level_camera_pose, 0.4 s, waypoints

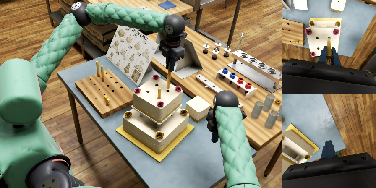R 313 886 728, 0 100 0, 36 0 -93, 0. L 139 732 1011, 0 100 0, 59 0 -81, 14. Base. Camera 1151, 1 66 75, 100 -1 0
R578722432500600500536500407000 L535683503500600500559500419014 B500500500

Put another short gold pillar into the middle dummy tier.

L535695503500600500559500419000
